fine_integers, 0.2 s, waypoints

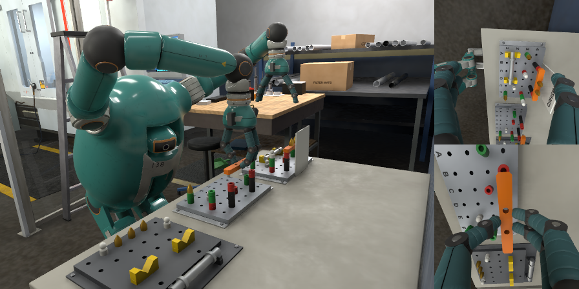R 509 -97 125, 1 -2 -100, 100 0 1, 14, tips 0 -16 145, 12 15 146, -12 14 147. L 417 334 226, 0 0 -100, 100 -1 0, 126, tips 0 75 145, 12 -74 147, -12 -74 147. Base. Camera 908 -757 390, -56 78 -27, 82 57 -4
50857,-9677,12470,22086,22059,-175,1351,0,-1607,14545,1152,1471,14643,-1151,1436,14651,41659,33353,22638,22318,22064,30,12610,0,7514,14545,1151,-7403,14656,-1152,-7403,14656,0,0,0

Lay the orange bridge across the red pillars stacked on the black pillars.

50676,-8619,11275,22116,22075,-101,0,0,-787,14217,1152,798,14425,-1151,645,14379,41652,33323,22625,22319,22063,24,12610,0,7514,14545,1152,-7403,14656,-1151,-7403,14656,4,-12,0
